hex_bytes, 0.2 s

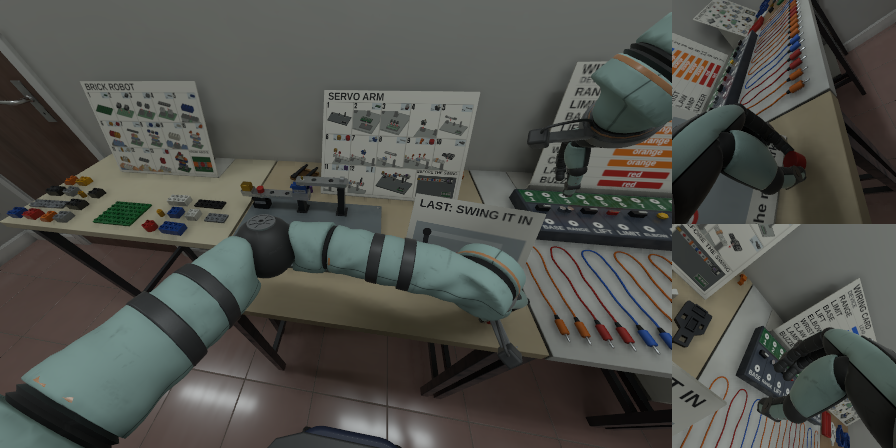R 372 234 306, 27 95 -13, 46 -1 89, 32, tips 13 17 105, 18 61 105, 3 62 106. L 270 428 164, 4 100 2, -95 4 -32, 7, tips 13 -25 104, 14 -52 105, 5 -38 53. Base. Head 9 32. Camera 1265, -3 72 69, 100 4 0

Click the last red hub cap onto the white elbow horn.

8008008008008008009B08008008008008008008008008006E39397637FB7FC78EFFF800800800800800800800800800800800800800800
